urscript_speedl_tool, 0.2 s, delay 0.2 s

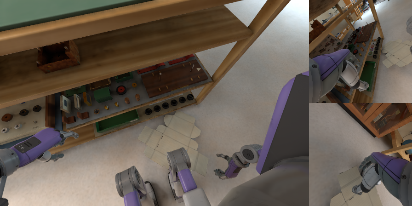R 357 727 -41, -28 92 26, -4 26 -96, 63, tips 15 7 124, 21 84 125, 4 86 125, -12 86 121. L -304 437 30, 0 100 0, -47 0 -88, 38, tips 15 -10 124, 15 -83 125, 6 -44 75, -10 -40 66. Base. Head -20 66. Camera 974, 0 91 41, 100 0 0

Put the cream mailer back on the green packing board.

speedl(in_tool([0.009, 0.055, 0.000, 0.38, -0.63, -0.76]), a=5) # right
rq_move(120) # right
set_thumb([0.000, 0.014, 0.000]) # right
set_index([0.000, -0.007, 0.000]) # right
set_middle([0.000, -0.020, 0.000]) # right
set_ring([0.000, 0.000, 0.000]) # right
speedl(in_tool([0.000, 0.000, 0.000, 0.00, 0.00, 0.00]), a=5) # left
rq_move(155) # left
set_thumb([0.000, 0.000, 0.000]) # left
set_index([0.000, 0.000, 0.000]) # left
set_middle([0.000, 0.000, 0.000]) # left
set_ring([0.000, 0.000, 0.000]) # left
set_base([0.000, 0.000, 0.00])
set_head([0.00, 0.00])
